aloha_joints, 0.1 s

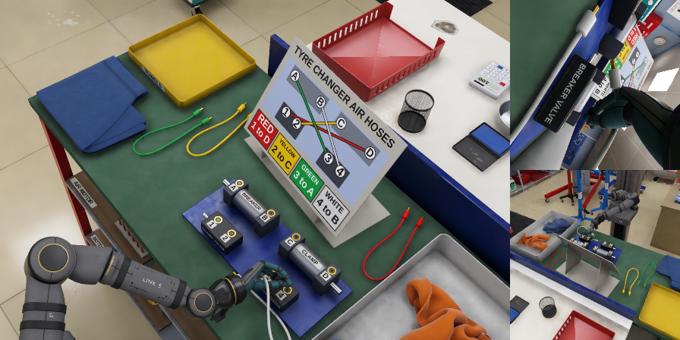R joints 118 -71 110 118 6 -41 -15, 610 -49 79, 64 -71 -28, 75 65 7, 0, tips 12 39 104, 20 40 105, 2 37 105. Torso joints 532. Base. Camera 124 -452 1315, 41 45 -80, 77 -63 4
[2.054, -1.246, 1.919, 2.056, 0.113, -0.711, -0.256, 0.00, 0.012, 0.039, 0.104, 0.020, 0.040, 0.105, 0.002, 0.037, 0.105, 0.532, 0.000, 0.000, 0.000]

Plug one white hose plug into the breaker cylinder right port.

[2.054, -1.245, 1.919, 2.056, 0.112, -0.710, -0.257, 0.00, 0.014, 0.052, 0.099, 0.017, 0.031, 0.100, 0.004, 0.033, 0.102, 0.532, 0.000, 0.000, 0.001]
